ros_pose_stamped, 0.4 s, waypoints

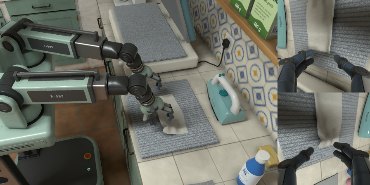R 578 -286 980, 41 0 -91, 91 0 41, 47, tips 0 -33 146, 12 32 147, -12 32 147. L 583 -102 978, 41 0 -91, -91 0 -41, 47, tips 0 33 146, 12 -32 147, -12 -31 147. Camera 338 -891 1816, 16 67 -72, 97 -23 0
right_pose: {position: {x: 0.5783, y: -0.2861, z: 0.9797}, orientation: {x: 0.690, y: 0.693, z: 0.149, w: 0.150}}
right_gripper: {position: 0.0475}
right_thumb: {thumb_x: 0.0000, thumb_y: -0.0330, thumb_z: 0.1456}
right_index: {index_x: 0.0115, index_y: 0.0317, index_z: 0.1466}
right_middle: {middle_x: -0.0115, middle_y: 0.0316, middle_z: 0.1466}
left_pose: {position: {x: 0.5834, y: -0.1022, z: 0.9783}, orientation: {x: -0.692, y: 0.690, z: -0.150, w: 0.149}}
left_gripper: {position: 0.0472}
left_thumb: {thumb_x: 0.0000, thumb_y: 0.0328, thumb_z: 0.1458}
left_index: {index_x: 0.0115, index_y: -0.0316, index_z: 0.1468}
left_middle: {middle_x: -0.0115, middle_y: -0.0313, middle_z: 0.1467}

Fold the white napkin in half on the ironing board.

right_pose: {position: {x: 0.5728, y: -0.2855, z: 1.0396}, orientation: {x: 0.704, y: 0.700, z: 0.084, w: 0.081}}
right_gripper: {position: 0.0639}
right_thumb: {thumb_x: 0.0000, thumb_y: -0.0413, thumb_z: 0.1455}
right_index: {index_x: 0.0115, index_y: 0.0400, index_z: 0.1465}
right_middle: {middle_x: -0.0115, middle_y: 0.0400, middle_z: 0.1466}
left_pose: {position: {x: 0.5782, y: -0.1028, z: 1.0393}, orientation: {x: -0.703, y: 0.702, z: -0.081, w: 0.084}}
left_gripper: {position: 0.0638}
left_thumb: {thumb_x: 0.0000, thumb_y: 0.0411, thumb_z: 0.1458}
left_index: {index_x: 0.0115, index_y: -0.0401, index_z: 0.1468}
left_middle: {middle_x: -0.0115, middle_y: -0.0398, middle_z: 0.1467}
